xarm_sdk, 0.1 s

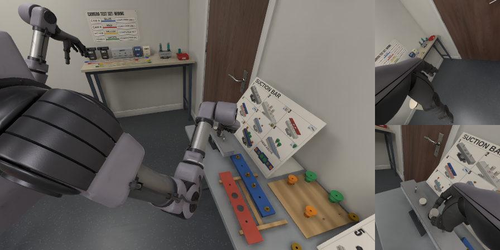R 586 -343 95, 8 25 -97, 91 -40 -3, 7, tips 14 31 124, 22 62 125, 5 45 63, -12 42 56, -28 40 51. L 592 425 346, 0 0 -100, -100 0 0, 96, tips 15 12 123, 26 -105 124, 5 -106 125, -16 -106 122, -40 -102 103. Base. Camera -51 -409 623, 74 27 -62, 35 -94 1
right.set_servo_cartesian([586.3, -342.9, 95.0, -178.2, -15.1, 65.7])
right.set_gripper_position(61)
right.move_thumb(14.1, 31.4, 123.7)
right.move_index(21.8, 62.1, 124.8)
right.move_middle(5.0, 44.5, 63.1)
right.move_ring(-11.7, 42.2, 55.9)
right.move_little(-27.6, 39.5, 50.9)
left.set_servo_cartesian([592.3, 425.2, 345.8, 180.0, 0.0, -90.0])
left.set_gripper_position(850)
left.move_thumb(15.0, 12.0, 123.1)
left.move_index(25.9, -105.4, 124.4)
left.move_middle(5.0, -106.2, 125.3)
left.move_ring(-16.1, -106.3, 121.7)
left.move_little(-39.7, -102.0, 103.2)
base.move(0.0, 0.0, 0.0)

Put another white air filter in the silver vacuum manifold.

right.set_servo_cartesian([586.3, -342.9, 90.0, -178.2, -15.1, 65.7])
right.set_gripper_position(0)
right.move_thumb(16.1, 43.7, 119.8)
right.move_index(20.8, 50.1, 120.6)
right.move_middle(5.0, 44.6, 63.0)
right.move_ring(-11.5, 41.4, 56.5)
right.move_little(-27.3, 39.2, 51.2)
left.set_servo_cartesian([592.5, 425.2, 346.0, 180.0, 0.0, -90.0])
base.move(0.2, 0.1, 0.0)
